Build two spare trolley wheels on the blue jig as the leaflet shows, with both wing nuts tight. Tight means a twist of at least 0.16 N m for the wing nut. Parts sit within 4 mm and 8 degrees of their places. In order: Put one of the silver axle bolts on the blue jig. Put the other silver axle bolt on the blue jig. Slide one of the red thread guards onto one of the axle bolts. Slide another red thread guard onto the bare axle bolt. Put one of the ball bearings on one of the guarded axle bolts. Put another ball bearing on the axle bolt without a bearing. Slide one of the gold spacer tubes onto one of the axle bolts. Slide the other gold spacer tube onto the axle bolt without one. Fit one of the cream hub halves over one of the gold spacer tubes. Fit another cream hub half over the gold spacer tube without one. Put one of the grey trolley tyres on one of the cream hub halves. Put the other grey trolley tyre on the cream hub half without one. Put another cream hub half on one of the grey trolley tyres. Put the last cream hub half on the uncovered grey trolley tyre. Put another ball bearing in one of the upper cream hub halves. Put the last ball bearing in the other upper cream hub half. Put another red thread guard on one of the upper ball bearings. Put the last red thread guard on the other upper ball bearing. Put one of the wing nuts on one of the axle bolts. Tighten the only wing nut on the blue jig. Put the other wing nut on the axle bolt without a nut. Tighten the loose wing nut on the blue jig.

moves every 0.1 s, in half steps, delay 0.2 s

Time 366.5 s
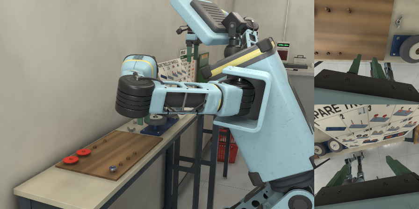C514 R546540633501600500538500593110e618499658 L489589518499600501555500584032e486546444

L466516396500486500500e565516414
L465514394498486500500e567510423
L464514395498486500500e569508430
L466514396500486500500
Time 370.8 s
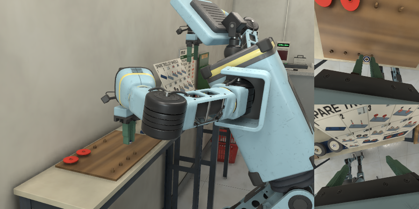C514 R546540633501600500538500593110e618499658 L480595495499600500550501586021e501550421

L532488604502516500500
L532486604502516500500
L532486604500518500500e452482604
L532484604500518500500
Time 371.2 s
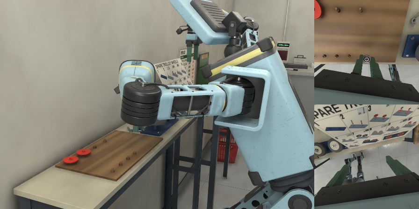C514 R546540634501600500538499593110e618498658 L487593514499600500559501580021e491548435

L530484601502518498500
L532486604502518498500
L532486602500518500500
L530486601500518500500e492482607
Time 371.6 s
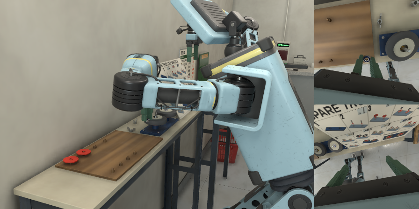C514 R546540634501600500538499593110e618498658 L493589536500600500570500572021e482545458

L528486595502516500500
L522490573502512500500
L516492547502508500500
L507498522
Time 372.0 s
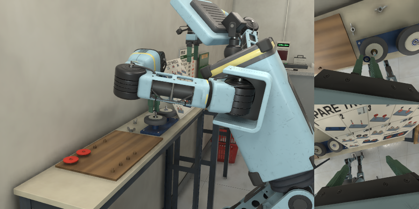C514 R546540634501600500538500593110e618499658 L500586559500600500579500562021e480542485

hold
L500500500500500500500
hold
hold
hold
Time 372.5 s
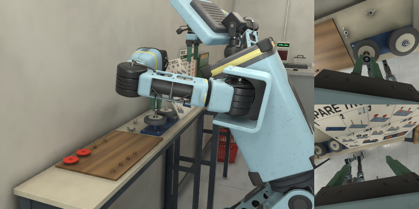C514 R546540634501600500538500593110e618499658 L501586561500600500580500561021e480542488

hold
L500508498
L500514498
L500516498
L500514500
L500510500
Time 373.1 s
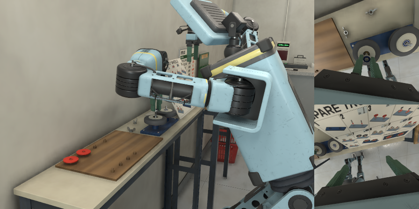C514 R546540633501600500538500593110e618499658 L501587561500600500580500561021e480543487

hold
hold
hold
hold
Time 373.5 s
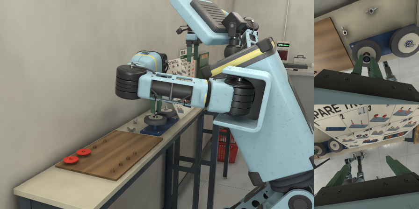C514 R546540633501600500538500593110e618499658 L501589561500600500580500561021e480544487

L500510500
L500518500
L500520500
L498518500500500500515
L498512500500500500511
hold
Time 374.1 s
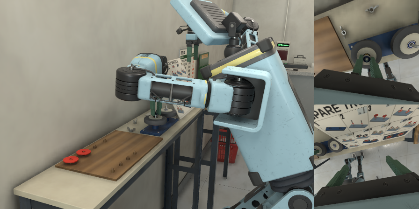C514 R546540633501600500538500593110e618499658 L501593561500600500580500561021e480546487

hold
hold
hold
L500484500
L500464498
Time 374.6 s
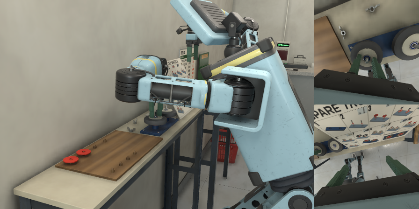C514 R546540633501600500538500593110e618499658 L501594561500600500580500561032e480546487

L495440493
L485428484500496500526
L466452459500484500500e501472459
L449488437500472500500e498492428
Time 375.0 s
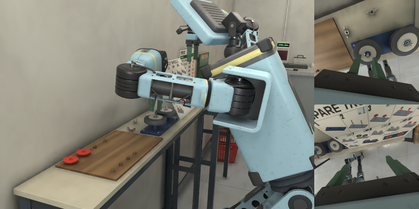C514 R546540634501600500538500593110e618499658 L500585560500600500579500561032e480543487

L435512424500466500500e499508414
L434520421500466500500e503516415
L434522419498468500500e507518413
L434522419498468500500e512514421
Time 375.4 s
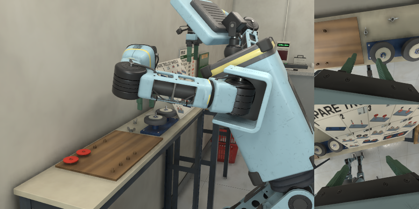C514 R546540633501600500538500593110e618499658 L489582547500600500565500576058e480540473

L432522419500466500500
L432520419500466500500
L432520419500468500500
L434520421500468502500
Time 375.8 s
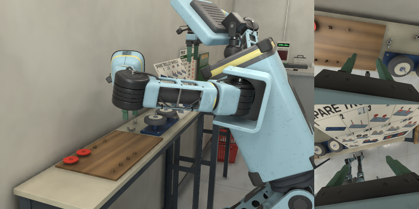C514 R546540634501600500538500593110e618499658 L475587529500600500545500590058e482544455

L434522419500466502500
L434522419500466500500
L432520419500466500500e522504458
L432520421500468500500
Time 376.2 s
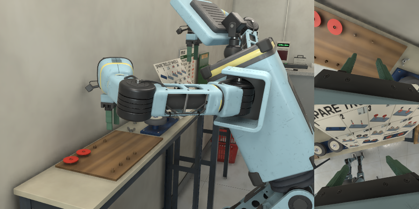C514 R546540634501600500538500593110e618499658 L460591512500600501521500598058e487548442

L434520421500468502500
L439522427498470502500
L453514444500476500500
L471508465500486500500
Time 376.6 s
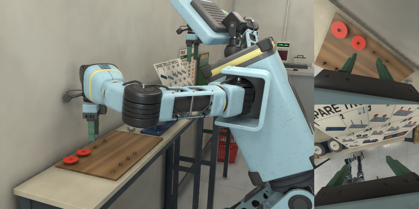C514 R546540633501600500538500593110e618499658 L444596493500600500494500600058e492550433

L486504482500492502500
hold
hold
hold
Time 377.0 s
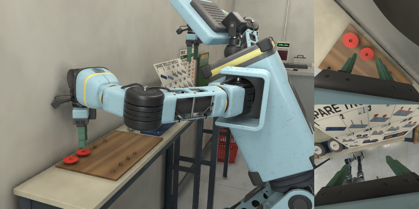C514 R546540634501600500538500593110e618499658 L440598489499600501487499599058e493550432

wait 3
L500508500
L500518500
L500528500
L500534502500502498500
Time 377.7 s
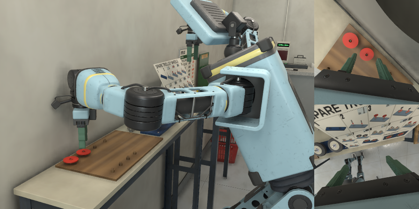C514 R546540634501600500538500593110e618499658 L440599489499600500487500599058e493551432

L500532502
L500522500500500500500
L502512500
hold
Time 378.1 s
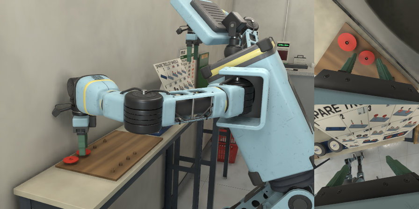C514 R546540633501600500538500593110e618499658 L440605489500600501488499599058e492553432

L500500500
L498500500500500500460
L498500500500500500460
L500500500500500500460
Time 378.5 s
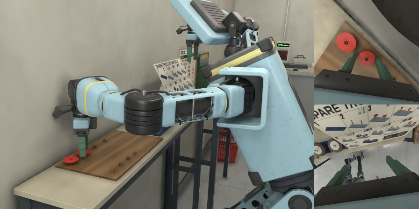C514 R546540633501600500538500593110e618499658 L440606489500600501488499599056e493553432

L500500500500500500490
L500500500500500500490
L500500500500500500490
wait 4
L503484503
L508470510500502500500
L523466534500510500500
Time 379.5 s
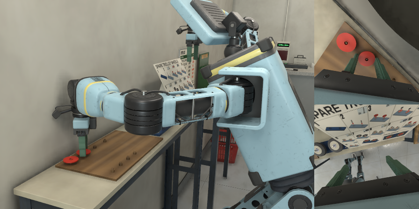C514 R546540633501600500538500593110e618499658 L440606489500600501488499599047e493554432

L542474561498518500500e487484520
L554478578498524500500
L559482585500524500500
L561484586502524500500
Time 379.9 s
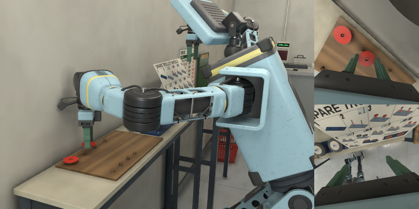C514 R546540633501600500538500593110e618499658 L447600498500600500497500600047e490550435

L561486586500524498500
L561484586500526498500
L559484585500526500500e477488558
L561484586500526500500e478486563
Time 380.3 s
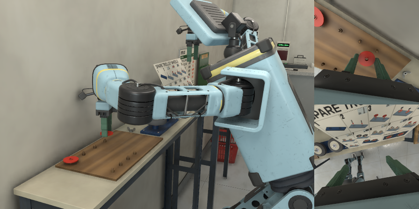C514 R546540633501600500538500593110e618499658 L458596514500600500513500599047e487550442

L561484586500524498500e480484569
L559484585500524498500
L559484585502524500500
L561488586500524500500
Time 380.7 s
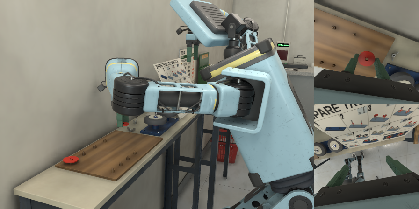C514 R546540633501600500538500593110e618499658 L471593532500600499531501595047e482547456

L561484586500526500500
L561484586500526500500
L559486585502524500500
L561490586502524500500e509488588
